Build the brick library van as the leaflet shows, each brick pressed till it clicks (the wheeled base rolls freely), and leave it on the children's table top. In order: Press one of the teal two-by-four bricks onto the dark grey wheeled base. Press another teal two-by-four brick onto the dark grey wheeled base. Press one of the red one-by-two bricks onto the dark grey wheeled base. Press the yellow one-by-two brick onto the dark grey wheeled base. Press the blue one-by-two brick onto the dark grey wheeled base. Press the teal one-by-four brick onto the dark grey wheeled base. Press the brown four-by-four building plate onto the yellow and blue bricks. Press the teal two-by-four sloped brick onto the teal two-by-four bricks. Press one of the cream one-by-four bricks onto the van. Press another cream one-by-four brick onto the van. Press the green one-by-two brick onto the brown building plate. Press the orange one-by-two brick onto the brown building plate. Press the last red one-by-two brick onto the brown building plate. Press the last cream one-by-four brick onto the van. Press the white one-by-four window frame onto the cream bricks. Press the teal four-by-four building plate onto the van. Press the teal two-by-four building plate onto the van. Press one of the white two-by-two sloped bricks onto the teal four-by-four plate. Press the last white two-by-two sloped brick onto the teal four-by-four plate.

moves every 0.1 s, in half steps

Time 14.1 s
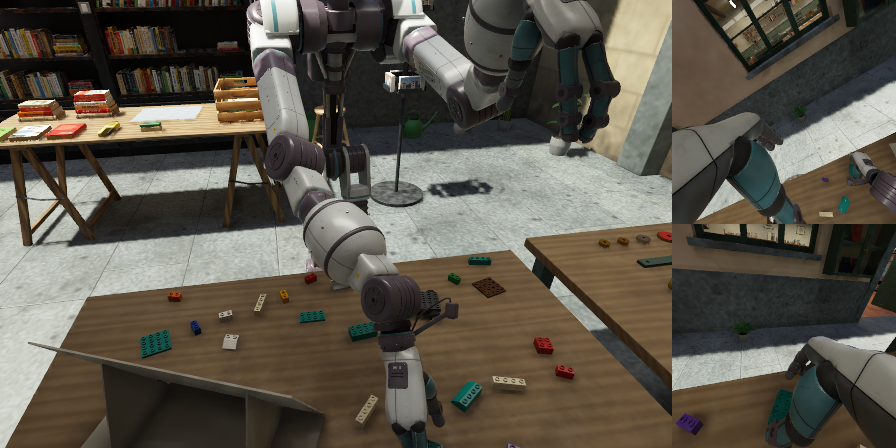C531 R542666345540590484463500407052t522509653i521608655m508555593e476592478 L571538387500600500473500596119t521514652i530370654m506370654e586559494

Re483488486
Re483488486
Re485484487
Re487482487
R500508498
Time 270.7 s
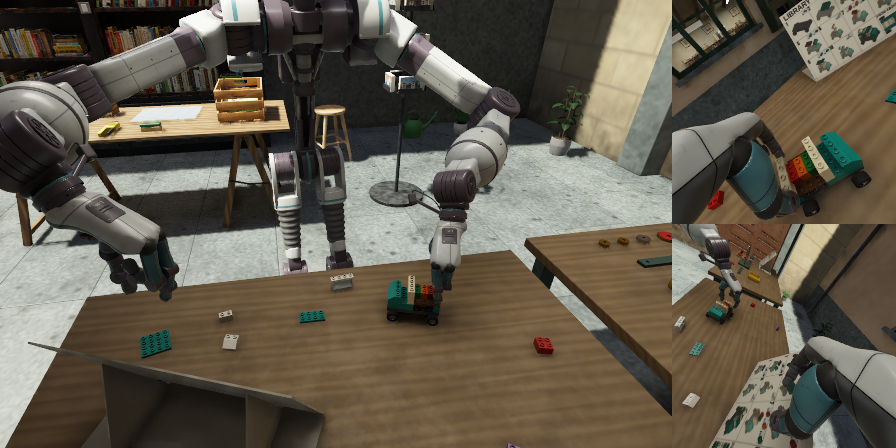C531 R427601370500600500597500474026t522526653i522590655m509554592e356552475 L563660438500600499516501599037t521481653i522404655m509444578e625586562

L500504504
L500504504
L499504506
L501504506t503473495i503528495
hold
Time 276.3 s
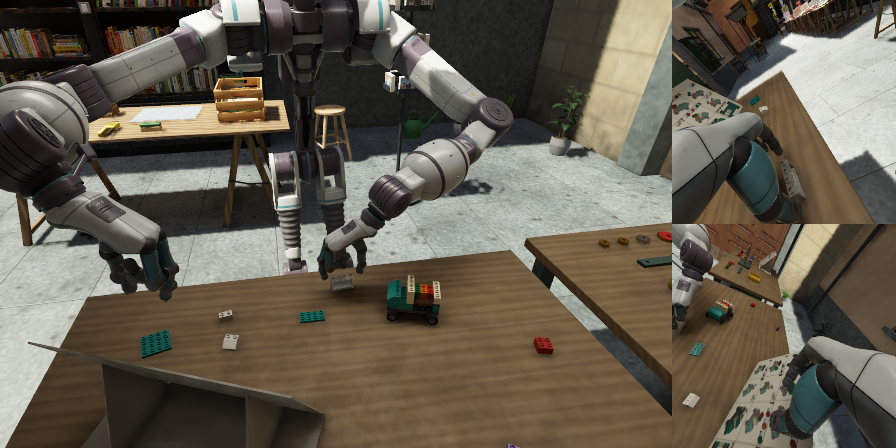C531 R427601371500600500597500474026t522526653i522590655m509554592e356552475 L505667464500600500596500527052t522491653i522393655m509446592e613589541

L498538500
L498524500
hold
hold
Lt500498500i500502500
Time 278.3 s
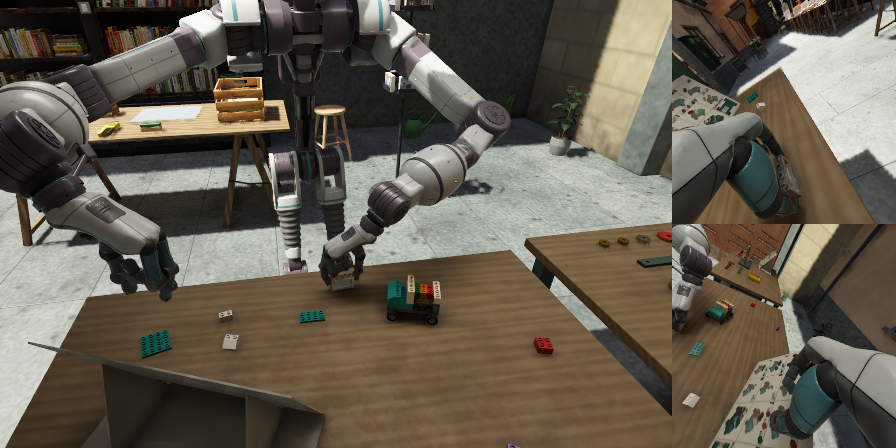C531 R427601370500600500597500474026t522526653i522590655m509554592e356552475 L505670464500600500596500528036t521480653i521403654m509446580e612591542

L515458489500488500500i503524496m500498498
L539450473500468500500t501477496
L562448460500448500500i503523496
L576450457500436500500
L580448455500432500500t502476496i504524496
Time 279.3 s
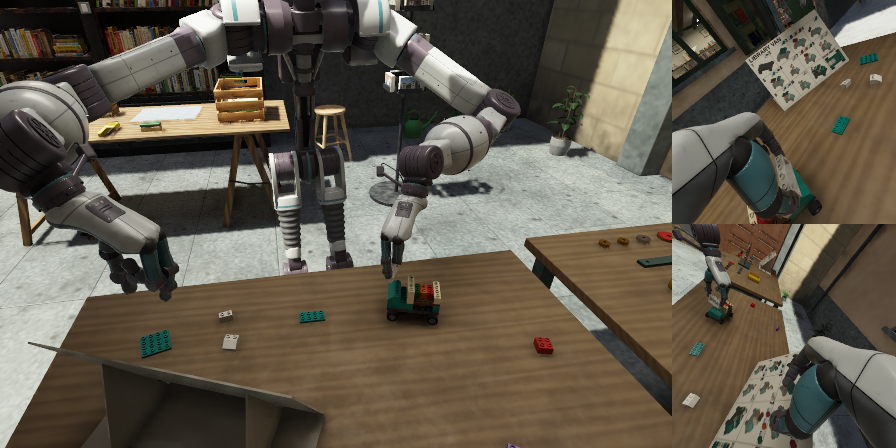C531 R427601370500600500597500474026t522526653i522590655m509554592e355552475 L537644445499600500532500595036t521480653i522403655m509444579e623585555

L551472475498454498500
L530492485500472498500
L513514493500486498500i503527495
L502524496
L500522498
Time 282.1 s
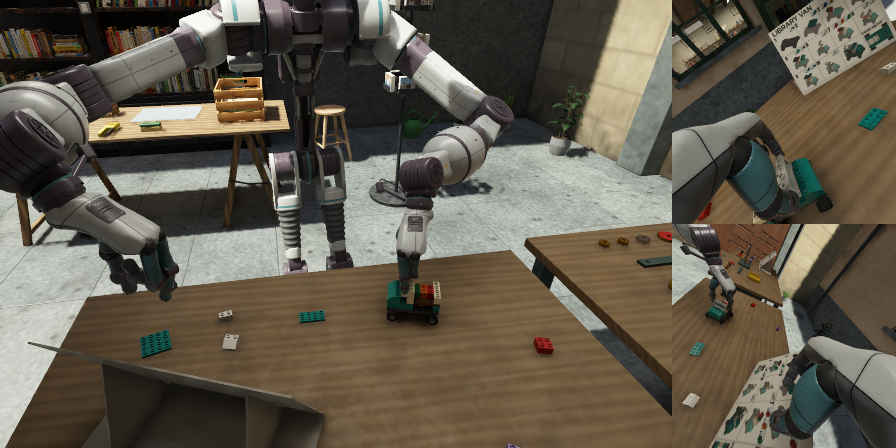C531 R427601370500600500597500474026t522526653i522590655m509554592e356552475 L543654442500600500514500599037t521481653i522403655m509444579e620591557

L500506502
hold
hold
hold
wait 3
L500512498
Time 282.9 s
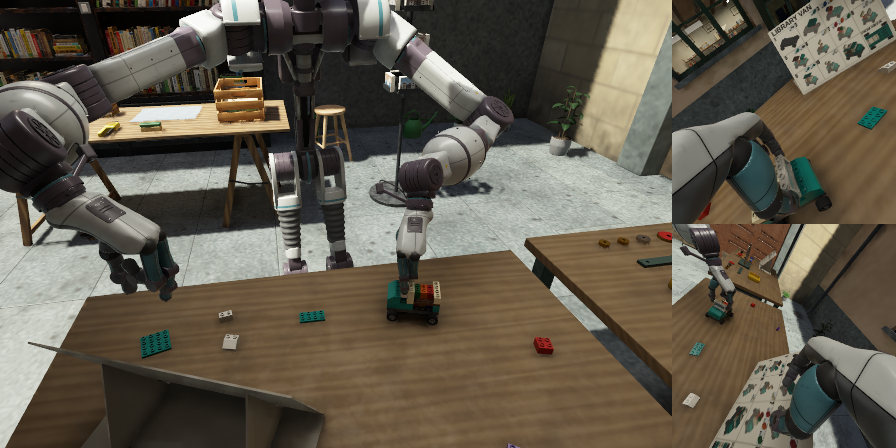C531 R427601370500600500597500474026t522526653i522590655m509554592e356552475 L543654442500600500514500599037t521481653i522403655m509444579e620591557

L500520496
L498522498
L498514498
L498508502
L500504504t502473495i503527495
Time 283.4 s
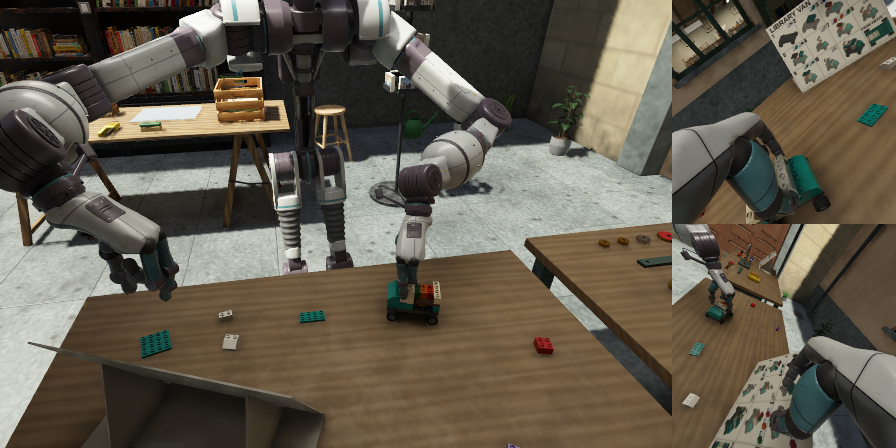C531 R427601371500600500597500474026t522526653i522590655m509554592e356552475 L543658441500600500514500599037t521480653i522403654m509444579e619593558

L502506504
L504506504
hold
L502506500
L500506498
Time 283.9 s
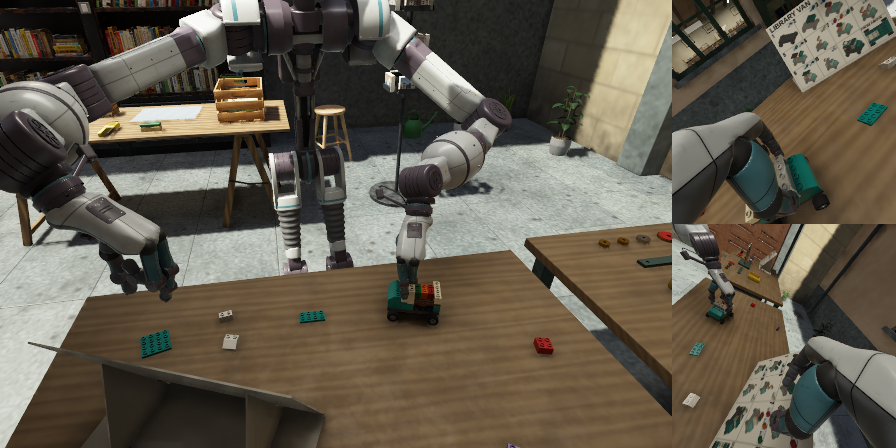C531 R427601371500600500597500474026t522526653i522590655m509554592e356552475 L543658442500600500514500599037t521481653i521403654m509444579e619593558

L500506496
L502508498
L502510502
L502512502
L500516500
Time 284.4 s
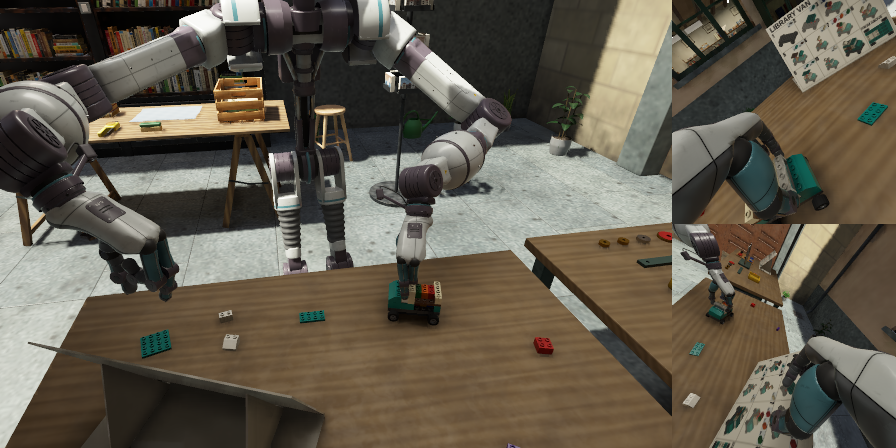C531 R427601371500600500597500474026t522526653i522590655m509554592e356552475 L544658442500600500514500599037t521481653i521403654m509444579e619593558

L502518500
L500518502
hold
hold
hold
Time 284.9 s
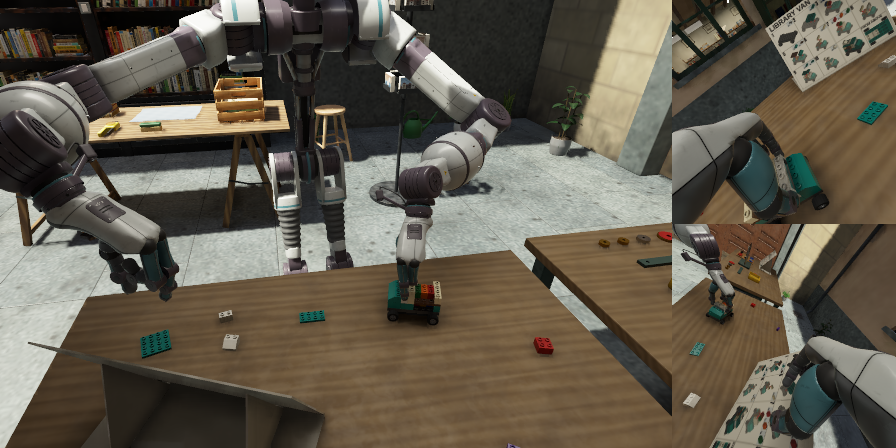C531 R426601371500600500597500474026t522526653i522590655m509554592e356552475 L543659442500600499514501599036t521481653i521403654m509444579e619593558

hold
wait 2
Rt499498501i499504501
Rt499487502i499516502
Rt499475501i499525501
Rt500469499i500532497
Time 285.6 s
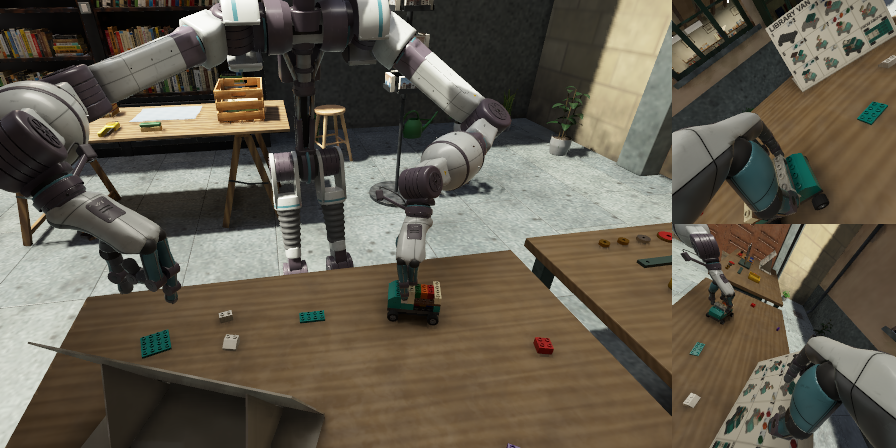C531 R427601371500600500597500474046t521513655i521606657m509554592e356552475 L543659442500600499514501599036t521481653i521403654m509444579e619593558

Rt501474497i501524496
Rt501484497
hold
hold
L502508500t502476496i503523496
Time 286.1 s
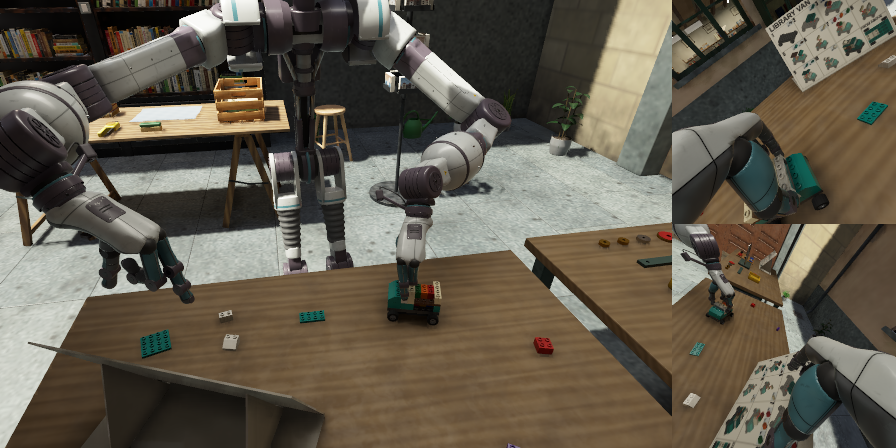C531 R427601371500600500597500474085t522487652i522630653m509554592e356552475 L543659442500600499514501599036t521481653i521403654m509444579e619593558

L500504500t501490499i501510499
L500502500t500501500i500500501e504494496
Li500499500
hold
R498502502 L500496502t501500500i500500499
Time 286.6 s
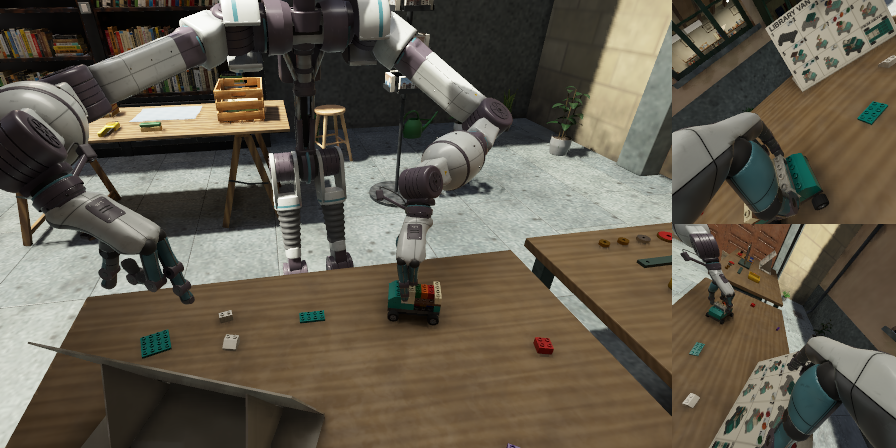C531 R427601370500600500597500474085t522486652i522630653m509554592e355552475 L544659442500600500514500599040t521483653i521401655m509444579e619593558

R491514509500506500500 L500478504t500502500i500498500
R482532522500512500500t500501500i500498500 L499458510500502500500t500506500i500495500m500501503
R470558541500522500500t500505501i500495501 L492446539500516500500t500508500i501492500m500502508
R458580558500530500500t500508501i500493501 L485448579502534500500t500506500i501495500m500502509
R451598570500536498500t499510501i499491501e420506579 L482466613502550500500i500498500m500501509
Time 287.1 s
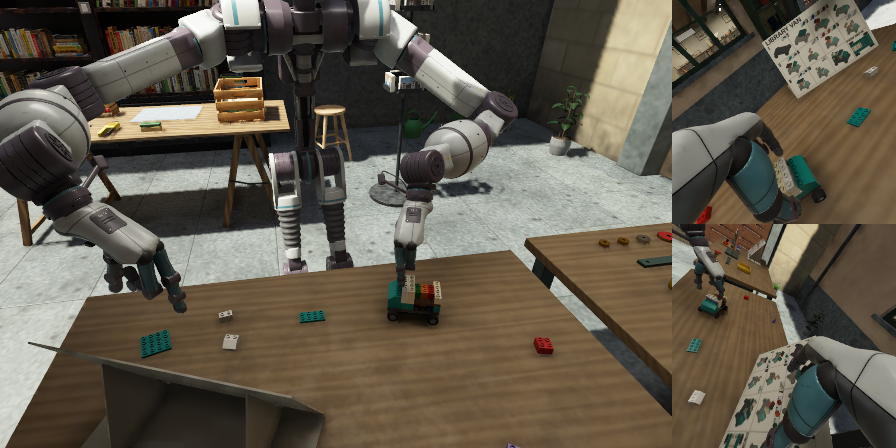C531 R421611377499600500592501461078t522491653i522625654m509554592e346554484 L542649449500600500524500597049t521490653i522394654m509446586e625587561

R451606572500540498500t499510500i499490501e424498579 L482486631502560500500m500500506
R449608570500540498500t500510500i500490500 L485498639502564500500m500499504
R450608568500540500500t500510500i500489500 L487500641502566502500
R446606567500540500500t500511500i500489500 L487496639504566502500t500499500
R445608569500540500500t500510496i500489494 L487494639504564502500m500500501e537432556
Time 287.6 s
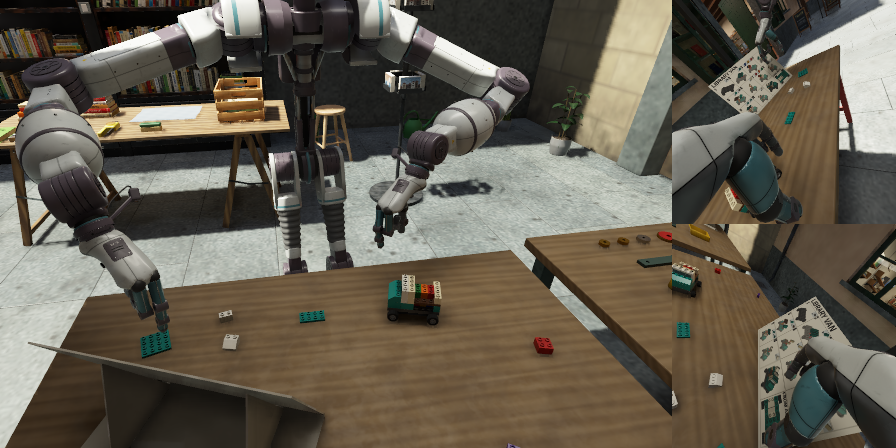C531 R409637394499600501573501432053t521507653i521607654m509554592e330553502 L538647483501600499571500571050t521490653i521394654m509445592e637572579

R445606573498540500500t501510491i500494495 L487490635504562502500
R449602574498538500500t500503496i501496493 L489488623504558502500
R454596568500536500500t500500498 L489492597504546502500
R459590554500532500500t500501498 L492498566504530500500
R473574532500520500500t501502497i500500499 L495502534504516500500
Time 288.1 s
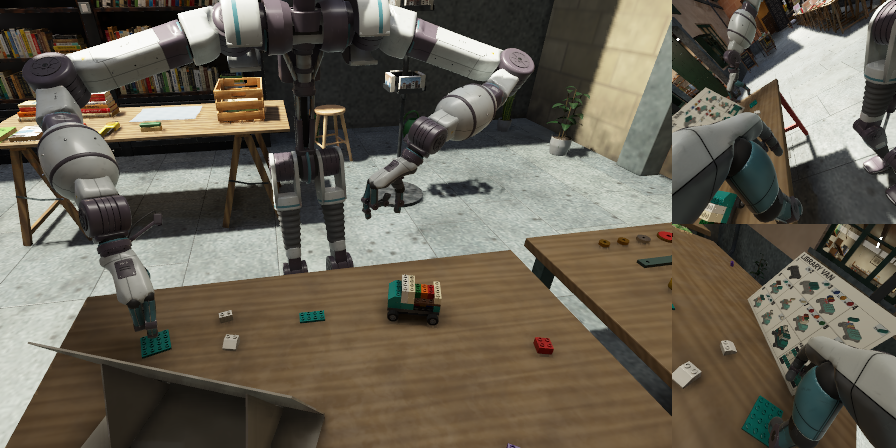C531 R396662411500600500547500412041t522516647i522599646m509554592e323553514 L536644510501600498594500535050t521490653i521394654m509446593e642561590

R487556515t499502498
R498530504t500500499
hold
hold
hold
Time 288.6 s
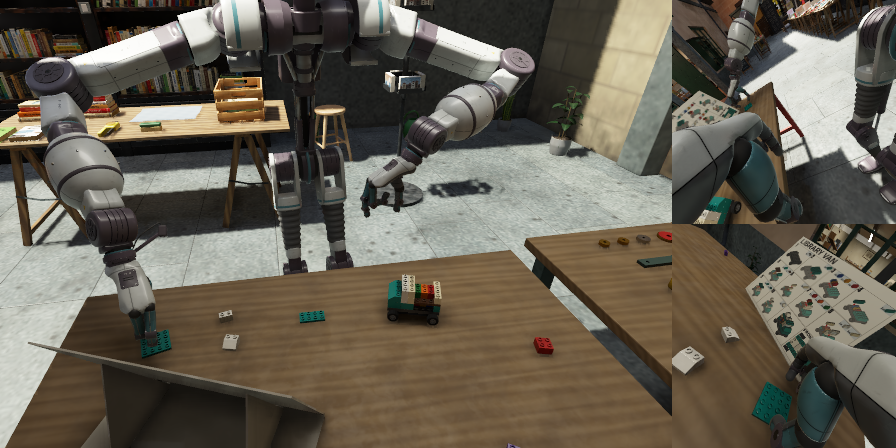C531 R394669413500600500544500410039t522517645i522599646m509554592e323555514 L535644511501600500595500532050t521490653i521394654m509446593e642561589

hold
hold
hold
R502512502
R503524506
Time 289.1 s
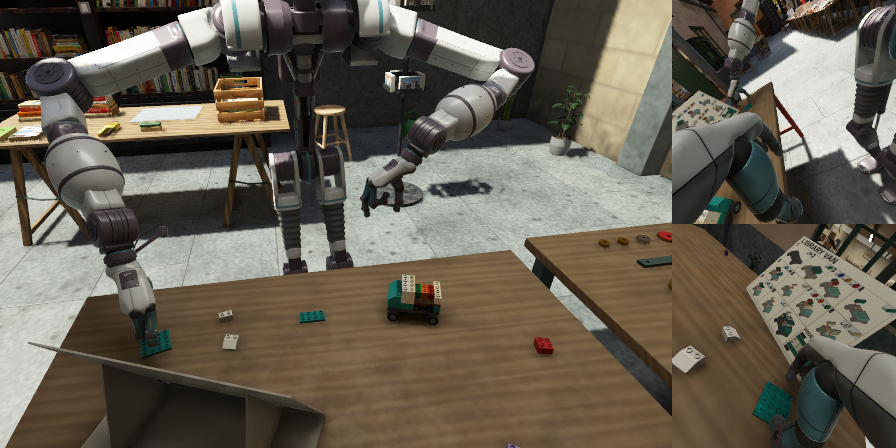C531 R395670414500600500544500410039t522517645i522599646m509554592e323555514 L535644511500600500595500532050t521490653i521394654m509446593e642561589

R503534508
R502534504
R500532502
R500528502
R500520500
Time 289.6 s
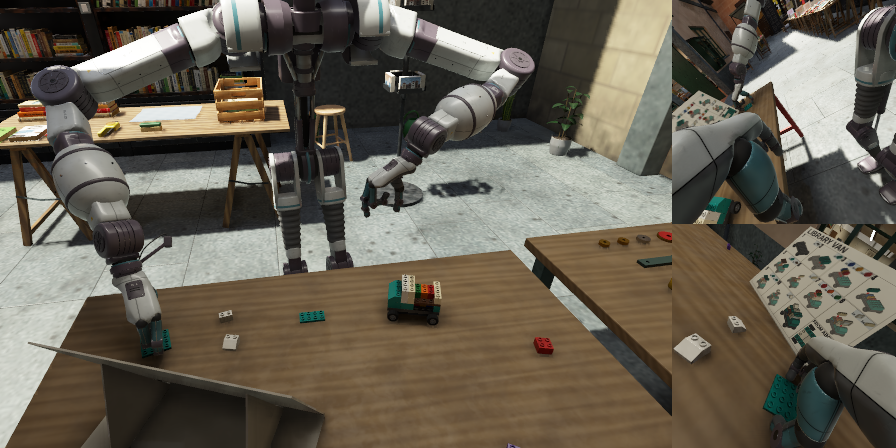C531 R395678415500600500544500410039t522517644i522599646m509554592e325560514 L535644511500600500595500532050t521490653i521394654m509446593e642561589

R500514500
R498516502
R498520502t501502497
Rt502505491
hold
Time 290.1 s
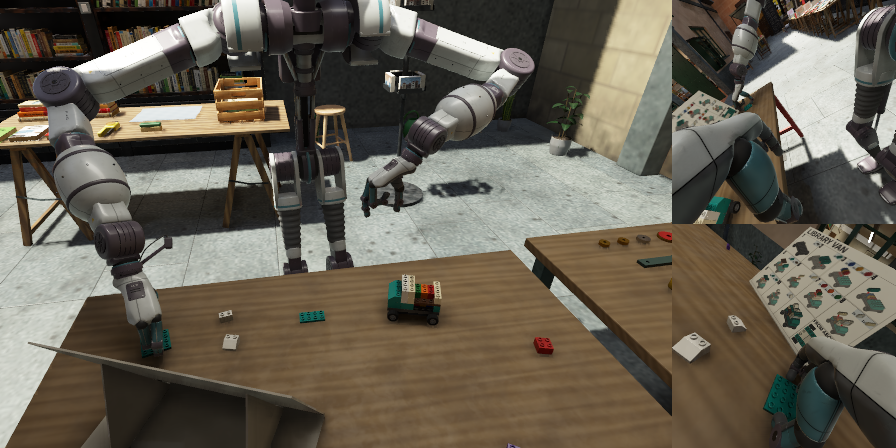C531 R395678414500600499544499410035t523521638i522598644m509554592e326561513 L535645512500600500595500532050t521490653i521394654m509446593e642561590

Rt501505492
Rt501505496
hold
Rt500498503i500499500
Rt499500503i500496500m500500499
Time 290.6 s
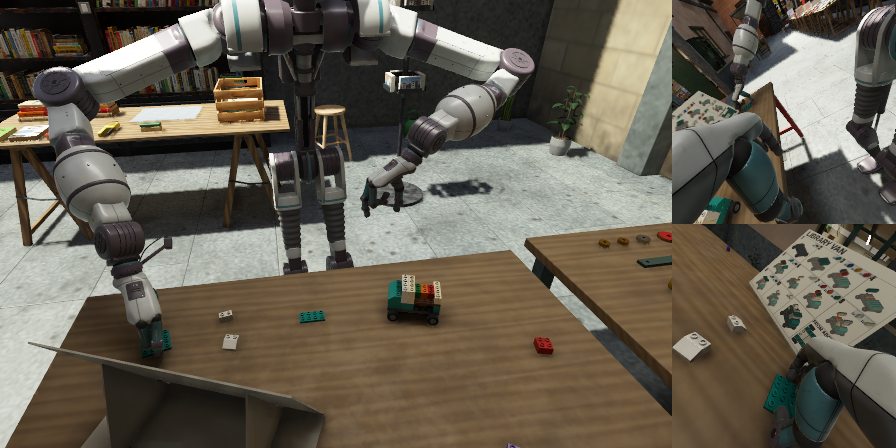C531 R395679414501600498544498410032t524524635i522598644m509554592e325561514 L535645512500600500595500532050t521490653i521394654m509446593e642561589

R500510502t499501502i500495500m500500497
R500500504i501495500m500499496
R500492504t500502500m500500496
R500482502m500500497
R502472498m500501497
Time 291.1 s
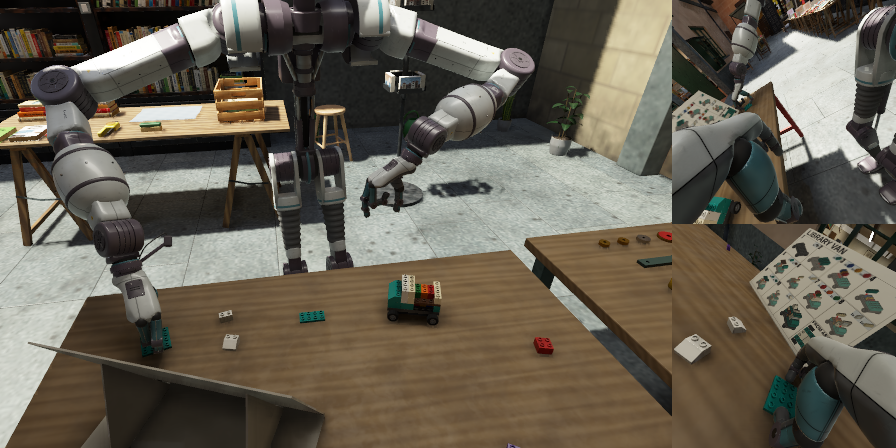C531 R395676415500600500544500410028t524525636i523594644m509554587e325560514 L535644511501600500595500532050t521490653i521394654m509446593e642561589

R502468500i500498500
R504470500t500502500i500498500m500500498e494478499
R500502500t500497499i500503498m500500507 L500500500
Rt501500497i501500492
Ri501500492
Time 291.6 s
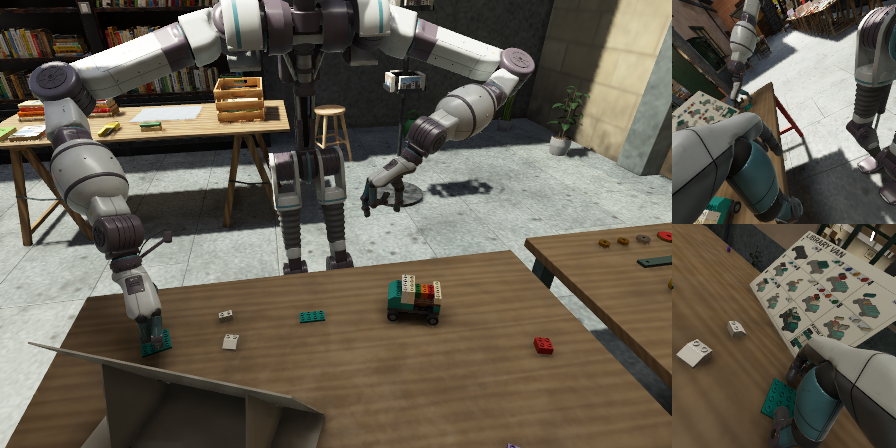C531 R396674415500600500544500410028t524525634i524593638m509555592e324558514 L535644511500600500595500532050t521490653i521394654m509446593e642561590

Rt500502499i501497495
Rt500502500i501496499
Ri501496499
R500500500t500496502i499503502
R500494500t498492508i498507507
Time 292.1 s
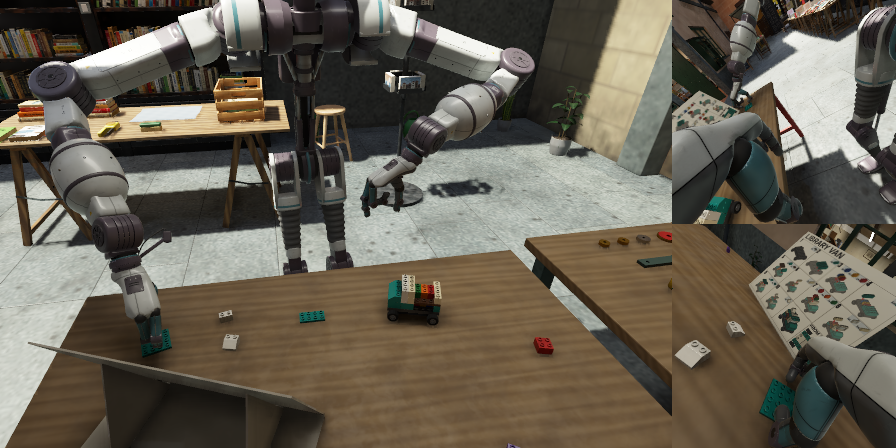C531 R396674415500600500544500410027t524525635i524591637m509555593e324558514 L535644511500600500595500532050t521490653i521394654m509446593e642561589

R498490500t497489513i497509512
R498486500t497492513i498506511
R500486502t497496508
R500486502t499498503i500503504
R500488502t500498501i500502502
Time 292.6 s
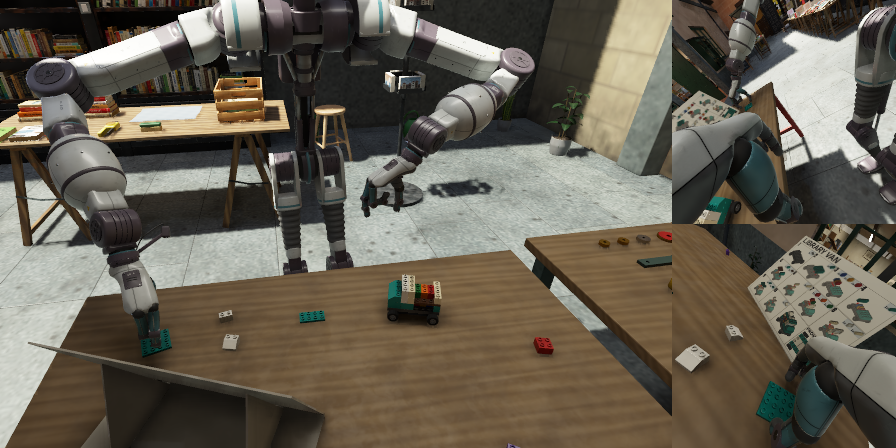C531 R395670415500600500544500410043t520515649i522601651m509555593e323556514 L535644511500600500595500532050t521490653i521394654m509446593e642561589

R500492500t500498500
Rt501500500
Rt501500500
hold
Rt499500500
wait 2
R496502498t501500500
R493502493500498500500t501501498i500499497
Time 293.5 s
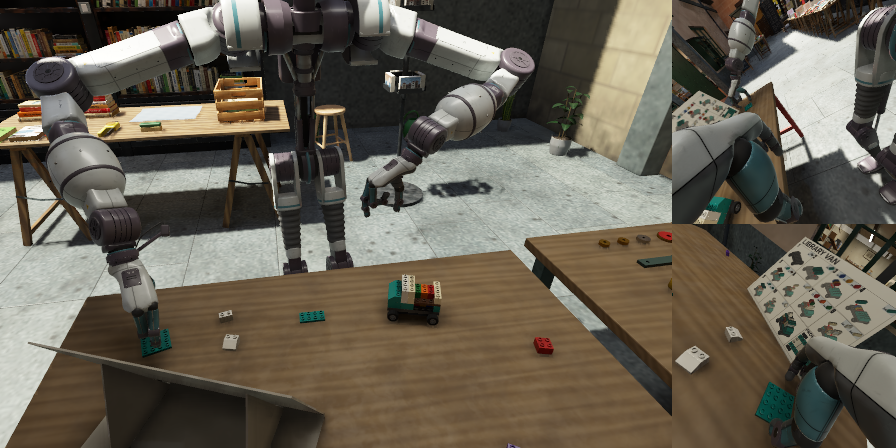C531 R395670415500600500544500410043t520514650i522602651m509555593e323555514 L535644511500600500595500532050t521490653i521394654m509446593e642561589

Rt502503497i500499499
Rt500505498i500496500m500500499
Rt500501497i500499498m499500500
Rt500501499i500498499
Rt500504499i500496499m500499498
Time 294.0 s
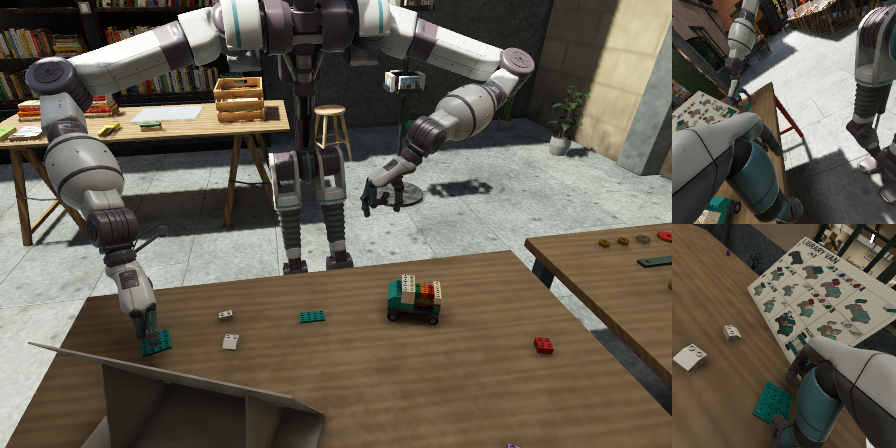C531 R394670414500600500545500411038t522518646i522598648m508555593e323555514 L535644511500600500595500532050t521490653i521394654m509446593e642561589

Rt500499499i500501498m500500501
Rt500501499i500499499m501500500
Rt500503499i500497499m500500498
Rt500498499i500501499m500500501
Rm500500501
